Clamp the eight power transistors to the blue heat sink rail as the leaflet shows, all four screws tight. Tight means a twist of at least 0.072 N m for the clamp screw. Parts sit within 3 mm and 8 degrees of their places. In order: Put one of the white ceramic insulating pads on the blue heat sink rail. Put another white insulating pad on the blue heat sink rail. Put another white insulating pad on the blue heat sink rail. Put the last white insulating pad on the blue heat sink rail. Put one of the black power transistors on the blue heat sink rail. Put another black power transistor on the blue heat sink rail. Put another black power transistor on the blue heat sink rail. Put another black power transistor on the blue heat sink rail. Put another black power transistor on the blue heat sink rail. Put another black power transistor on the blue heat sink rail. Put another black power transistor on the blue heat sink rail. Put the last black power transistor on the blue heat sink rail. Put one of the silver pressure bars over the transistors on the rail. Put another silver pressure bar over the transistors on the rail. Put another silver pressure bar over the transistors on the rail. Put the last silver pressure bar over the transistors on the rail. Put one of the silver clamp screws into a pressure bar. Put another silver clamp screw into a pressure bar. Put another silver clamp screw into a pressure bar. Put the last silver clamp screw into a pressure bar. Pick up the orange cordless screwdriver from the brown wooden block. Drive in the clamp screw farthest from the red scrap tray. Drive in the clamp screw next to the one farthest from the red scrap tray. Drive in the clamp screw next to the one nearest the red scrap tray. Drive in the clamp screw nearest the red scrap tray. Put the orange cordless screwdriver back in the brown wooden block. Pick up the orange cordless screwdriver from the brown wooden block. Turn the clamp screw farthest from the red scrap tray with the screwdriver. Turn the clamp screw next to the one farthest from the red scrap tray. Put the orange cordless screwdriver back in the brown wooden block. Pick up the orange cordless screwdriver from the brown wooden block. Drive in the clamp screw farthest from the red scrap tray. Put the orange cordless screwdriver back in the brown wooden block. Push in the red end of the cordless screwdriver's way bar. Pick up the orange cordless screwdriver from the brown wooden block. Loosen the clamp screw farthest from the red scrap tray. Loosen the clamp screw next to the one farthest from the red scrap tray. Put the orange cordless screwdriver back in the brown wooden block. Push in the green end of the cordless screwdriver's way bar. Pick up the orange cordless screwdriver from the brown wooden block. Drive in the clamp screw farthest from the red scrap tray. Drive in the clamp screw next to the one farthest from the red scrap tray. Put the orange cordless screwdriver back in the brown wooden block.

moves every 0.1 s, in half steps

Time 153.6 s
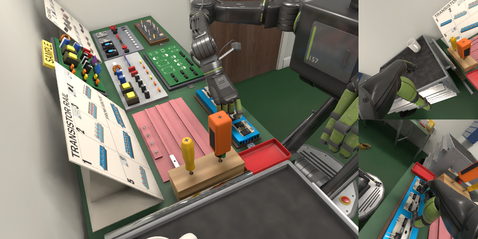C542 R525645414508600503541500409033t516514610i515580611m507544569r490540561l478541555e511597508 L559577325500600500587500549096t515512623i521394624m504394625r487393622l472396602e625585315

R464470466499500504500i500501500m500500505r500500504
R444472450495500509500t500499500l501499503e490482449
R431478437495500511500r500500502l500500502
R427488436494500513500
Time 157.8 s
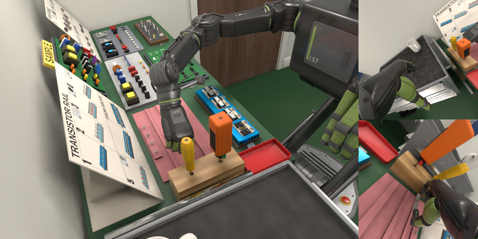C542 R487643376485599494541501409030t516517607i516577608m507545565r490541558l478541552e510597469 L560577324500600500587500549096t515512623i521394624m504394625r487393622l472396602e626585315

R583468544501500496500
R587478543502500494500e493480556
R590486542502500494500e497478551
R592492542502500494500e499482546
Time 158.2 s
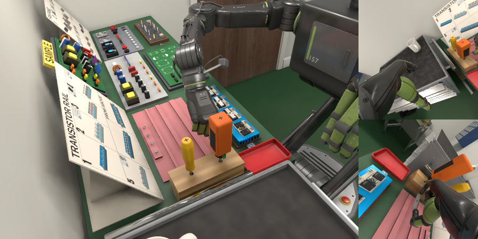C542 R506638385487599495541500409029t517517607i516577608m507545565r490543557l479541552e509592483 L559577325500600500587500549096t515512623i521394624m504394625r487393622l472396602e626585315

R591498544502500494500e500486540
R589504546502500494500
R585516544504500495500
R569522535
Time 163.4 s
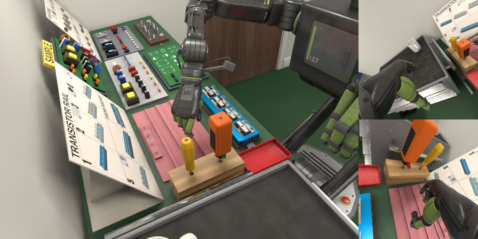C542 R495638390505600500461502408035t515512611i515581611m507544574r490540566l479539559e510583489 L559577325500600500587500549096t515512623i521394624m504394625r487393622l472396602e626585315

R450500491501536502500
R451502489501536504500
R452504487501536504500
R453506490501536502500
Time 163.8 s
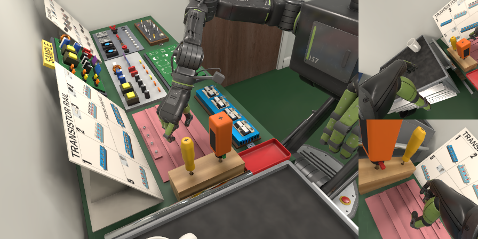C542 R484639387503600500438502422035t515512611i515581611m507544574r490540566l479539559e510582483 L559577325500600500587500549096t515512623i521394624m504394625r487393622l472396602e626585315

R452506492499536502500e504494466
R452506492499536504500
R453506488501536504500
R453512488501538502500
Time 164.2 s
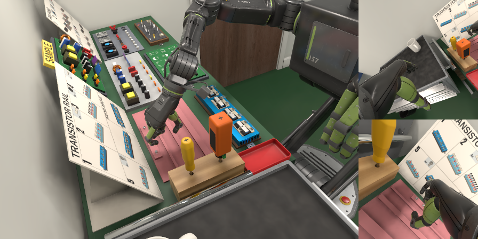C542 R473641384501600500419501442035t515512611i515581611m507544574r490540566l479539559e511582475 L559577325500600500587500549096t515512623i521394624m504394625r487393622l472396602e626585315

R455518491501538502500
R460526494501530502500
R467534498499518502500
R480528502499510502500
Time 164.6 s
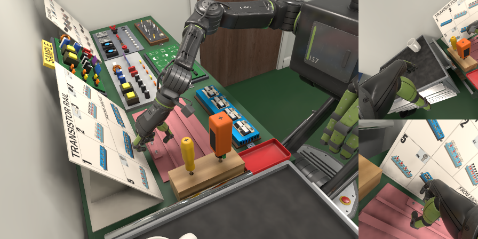C542 R465648383501600500409501459035t515512611i515581611m507544574r490540566l479539559e512586466 L559577324500600500587500549096t515512623i521394624m504394625r487393622l472396602e626585315

R493512504
hold
hold
hold
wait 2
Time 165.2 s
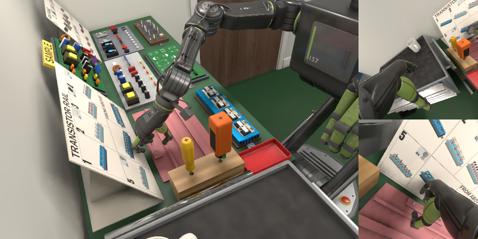C542 R464649383500600500408500460035t515512611i515581611m507544574r490540566l479539559e512587465 L559577325500600500587500549096t515512623i521394624m504394625r487393622l472396602e626585315

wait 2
R501502502t502511495i502488496
R501506502t502512495
R503512505
R503514505t501509499i501494499
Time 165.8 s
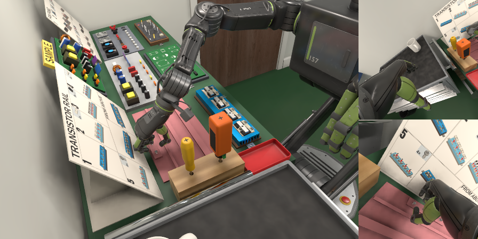C542 R464650383500600500408500460019t517523606i517569608m507544574r490540566l479539559e512588465 L559577325500600500587500549096t515512623i521394624m504394625r487393622l472396602e626585315

R501514502i500495500e501504496
R500512500t500505500i500495500e502502492
R502506501t499497499i500498499
Rt500504497i502491496m500500498r500500498l500500498
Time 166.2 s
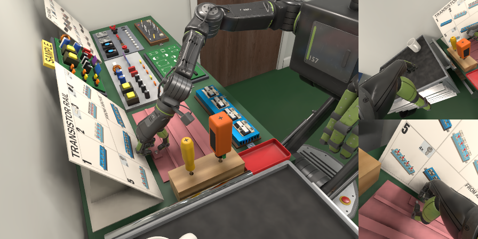C542 R464653383500600500408500460010t517529606i518564607m507544574r490540566l479539559e512588465 L559577325500600500587500549096t515512623i521394624m504394625r487393622l472396602e626585315

Rt500501500i500499500m500500501r500500501l501500500
Rt501502501r500500501l500500501
Rt501502500i500498500m500500501r500500501l500500501
R499498504t500501501i500501501
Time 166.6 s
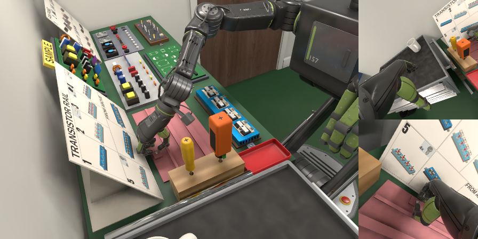C542 R465653383500600500408500460006t518531606i518561607m507544574r490540566l479539560e512588465 L559577325500600500587500549096t515512623i521394624m504394625r487393622l472396602e626585315

hold
R499498504
hold
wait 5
Rt500505500i500495500
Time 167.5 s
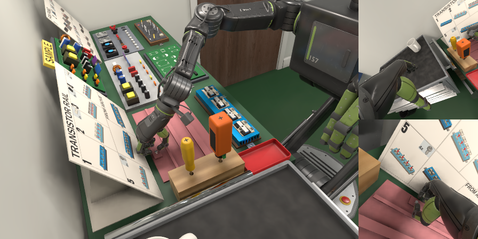C542 R464653384500600500408500460007t517532607i518563608m507544574r490540566l479539560e512588465 L559577325500600500587500549096t515512623i521394624m504394625r487393622l472396602e626585315

hold
Ri500495500
Ri501495500
Ri501495500
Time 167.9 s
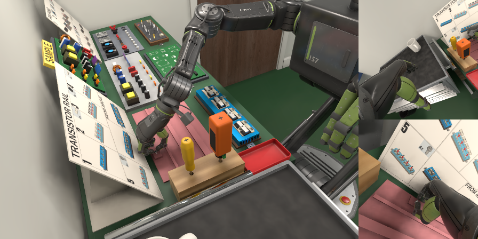C542 R464653384500600500408500460000t517537607i518557608m507544574r490540566l479539560e512588465 L559577325500600500587500549096t515512623i521394624m504394625r487393622l472396602e626585315

Rt500496500i501495500
Rt500499499i500499499
R501500502t500502498i500499498m500500497r500500497l500500498
Rt500504498i500498498l501500497
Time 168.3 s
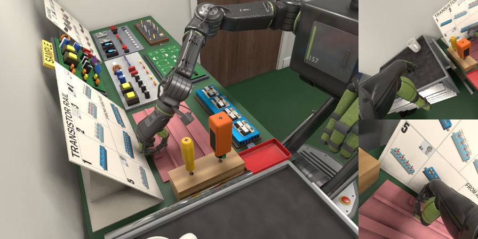C542 R464654384500600500408500460000t517535606i519554608m507544573r490540565l479539559e512588465 L559577325500600500587500549096t515512623i521394624m504394625r487393622l472396602e626585315

Rm500500497r500500497
Rm500500497r500500497l501500497
Rm500500497r500500497
Rm500500497l500501498
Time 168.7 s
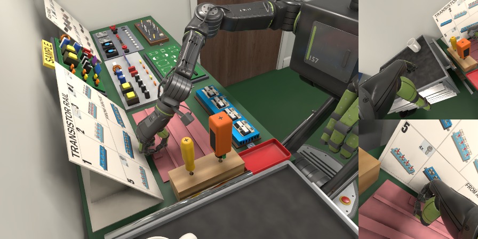C542 R464654384500600500408500460000t517535606i519554607m507544569r490540561l479539555e512588465 L559577325500600500587500549096t515512623i521394624m504394625r487393622l472396602e626585315

R499494502r500501498
R501486502
R501480502
R501478502
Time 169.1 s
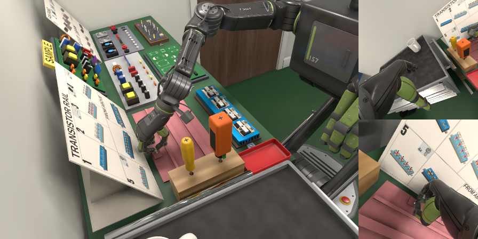C542 R464651384500600500408500460000t517535606i519554608m507544567r491541559l479540554e512587465 L559577325500600500587500549096t515512623i521394624m504394625r487393622l472396602e626585315

R505470504
R513458506
R533452510
R561452514e503458530
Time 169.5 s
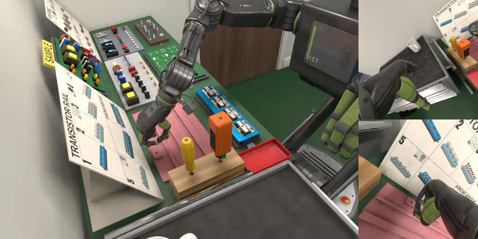C542 R468644384500600500408500460000t517535606i519554608m507544567r491541559l479540554e512583468 L559577325500600500587500549096t515512623i521394624m504394625r487393622l472396602e626585315

R582458521e505454533
R592468526500500500500e505460533
R596478527e506466529
R595486525e507472519
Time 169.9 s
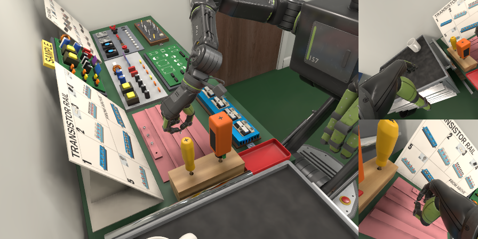C542 R487637389499600499409499460000t517535606i519554608m507544567r491541559l479540554e513574475 L560577325500600500587500549096t515512623i521394624m504394625r487393622l472396602e626585315

R597492523e507476512
R599496526e506480508
R596502527e508480502
R598504528
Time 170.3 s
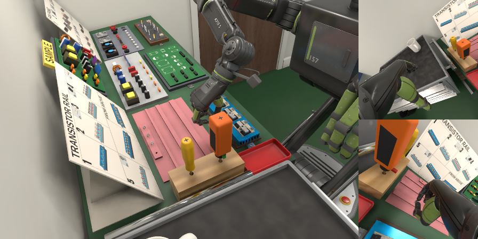C542 R508636394499600499408499460000t517535606i519554608m507544567r491541559l479540554e515569477 L559577325500600500587500549096t515512623i521394624m504394625r487393622l472396602e626585315

R599510526
R594512520
R580520518
R556526515e506500473
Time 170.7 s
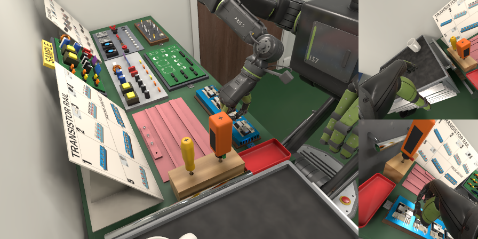C542 R528639398499600499408499460000t517535606i519554608m507544567r491541559l479540554e516567473 L559577325500600500587500549096t515512623i521394624m504394625r487393622l472396602e626585315

R533522510
hold
hold
hold
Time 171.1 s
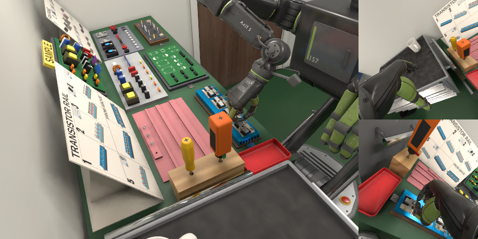C542 R532642399500600500408500460000t517535606i519554608m507544567r491541559l479540554e517567471 L559577325500600500587500549096t515512623i521394624m504394625r487393622l472396602e625585315

R501502502
R502506501
R502508501
R501506502
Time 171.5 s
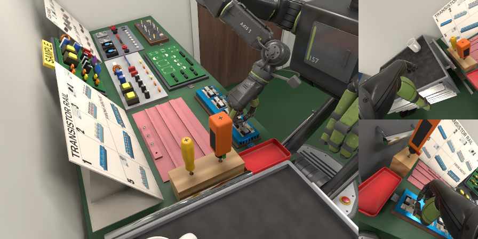C542 R532643399500600500409500460000t517535606i519554608m507544567r491541559l479540554e517568470 L559577325500600500587500549096t515512623i521394624m504394625r487393622l472396602e625585315

hold
hold
hold
R499498502
R498498501
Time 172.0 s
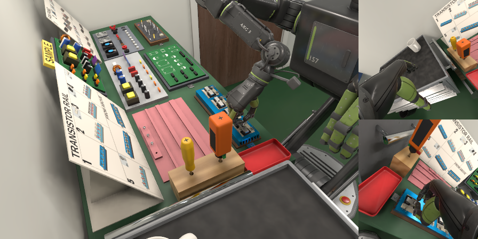C542 R532644399500600500409500460000t517535606i519554608m507544567r491541559l479540554e517568470 L559577325500600500587500549096t515512623i521394624m504394625r487393622l472396602e625585315

hold
hold
hold
R501502502
R499506502
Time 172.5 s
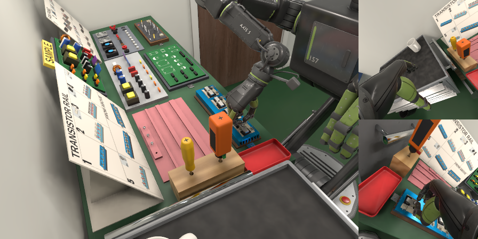C542 R532644399500600500408500460000t517535606i519554608m507544567r491541559l479540554e517568470 L559577325500600500587500549096t515512623i521394624m504394625r487393622l472396602e626585315

R500506500
hold
R501498502
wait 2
R501498502
R501500502
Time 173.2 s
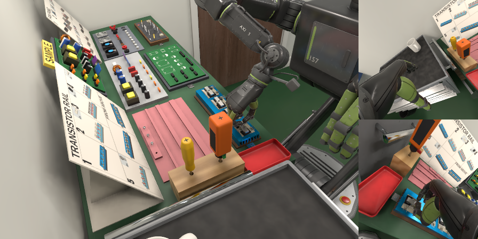C542 R532645399500600500408500460000t517535606i519554608m507544567r491541559l479540554e516569470 L559577325500600500587500549096t515512623i521394624m504394625r487393622l472396602e625585315

R503504503
R503504503
R501504504
hold
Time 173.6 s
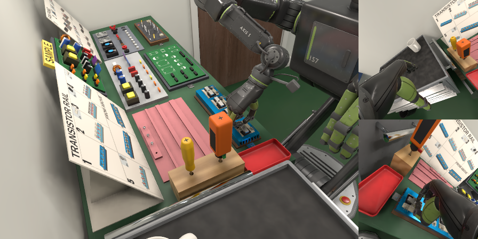C542 R532646399500600500408500460000t517535606i519554608m507544567r491541559l479540554e516570469 L559577325500600500587500549096t515512623i521394624m504394625r487393622l472396602e625585315

R501500504
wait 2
Rt500501500i500498499
Rt500499500i500499500
Rt500498500i500502500
Rt500495501i499505500
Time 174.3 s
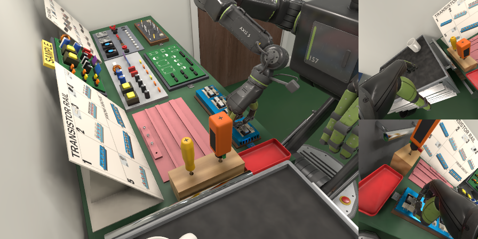C542 R532646399500600500408500460000t517534606i519555608m507544567r491541559l479540554e516570469 L559577325500600500587500549096t515512623i521394624m504394625r487393622l472396602e625585315

Rt500496501i499509500m500500502r500500502l500500501
Rt500498500i499507500l500500502
Rm499500505
Rm499500505r500500502l500500502
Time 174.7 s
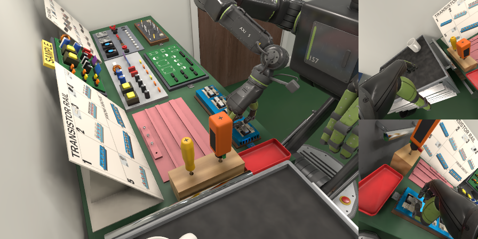C542 R532647399500600500408500460007t517531606i518563608m506543571r491541562l479540556e516570469 L559577325500600500587500549096t515512623i521394624m504394625r487393622l472396602e625585315

R502496501
Ri500499500m500500502r499500502l500500502
R499490502i500499500r499500502
R499482502r500500502
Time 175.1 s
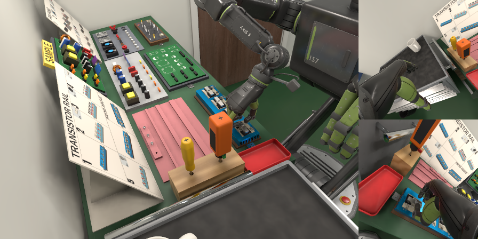C542 R532645399500600500409500460007t517531606i518563608m506543574r490541564l478540558e516569470 L559577325500600500587500549096t515512623i521394624m504394625r487393622l472396602e625585315

R489474501r500500502l500500501
R470466501
R446466500
R424474496l501499501e495496538
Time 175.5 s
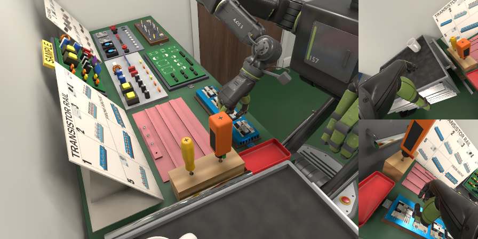C542 R523639398500600500409500460007t517531606i518563608m506543574r490541566l478540559e516568475 L559577325500600500587500549096t515512623i521394624m504394625r487393622l472396602e625585315

R407482495e494504534
R399488495e491514531
R401494495e489518522
R403498496e492518514
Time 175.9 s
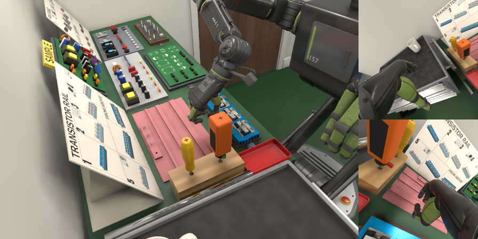C542 R499637397500600500409500460007t517531606i518563608m506543574r490541566l479539560e514571482 L559577325500600500587500549096t515512623i521394624m504394625r487393622l472396602e626585315

R406500494e492520506
R408500493e492520498
R405502490e493522489
R402510487e492530479
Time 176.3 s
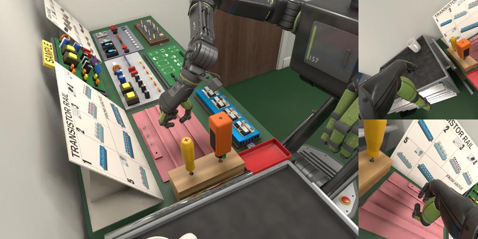C542 R480638395500600500409500460007t517531606i518563608m506543574r490541566l479539560e513574481 L559577325500600500587500549096t515512623i521394624m504394625r487393622l472396602e626585315

R402520487e492536470
R405530490e493540467
R423540493e495542469
R456542495e496536478
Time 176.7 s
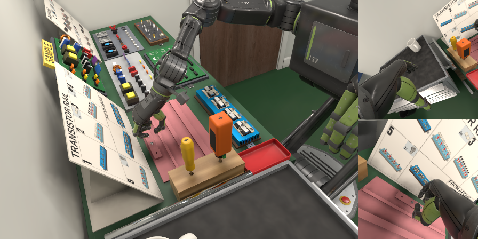C542 R461647393501600500409501460007t517531606i518563608m506543574r490541566l479539560e511584473 L559577325500600500587500549096t515512623i521394624m504394625r487393622l472396602e626585315

R482530499e497524489
R496512501e499510496
R500502500500500500500
R502498501
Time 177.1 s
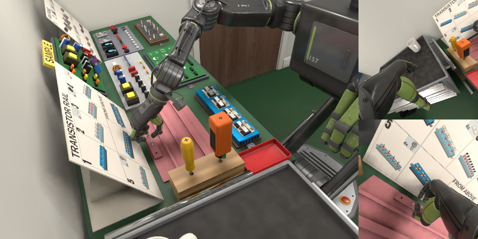C542 R460649392500600500409500459007t517531606i518563608m506543574r490541566l479539560e511585473 L559577325500600500587500549096t515512623i521394624m504394625r487393622l472396602e626585315

hold
R501504502
R503514503
R503520503
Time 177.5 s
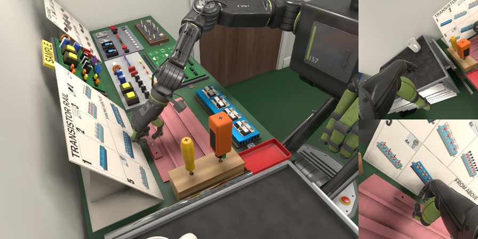C542 R460651392500600500409501459007t517531606i518563608m506543574r490541566l479539560e511586473 L559577325500600500587500549096t515512623i521394624m504394625r487393622l472396602e626585315

R501518502498500501500
R499512502
R501504502500500500500
hold
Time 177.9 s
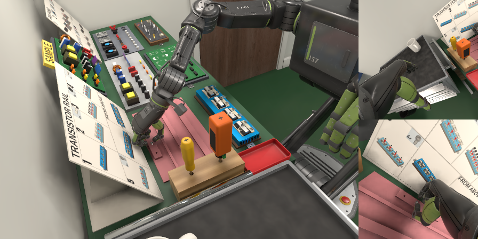C542 R460653392500600500409500459007t517531606i518563608m506543574r490541566l479539560e510588473 L559577325500600500587500549096t515512623i521394624m504394625r487393622l472396602e626585315

hold
hold
Rt501505500i501495500
hold
Rt500504500i500495500
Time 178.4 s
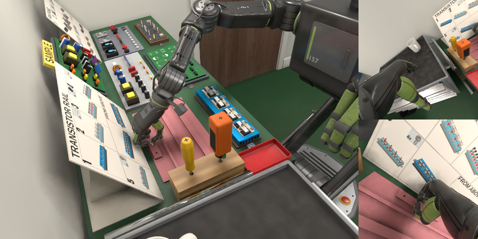C542 R460653392500600500409500459001t518535606i519559608m506543574r490541566l479539560e510588473 L559577325500600500587500549096t515512623i521394624m504394625r487393622l472396602e626585315

Ri500495500
Ri501495500
Rt500496500i501494499
Rt500499500i500498499
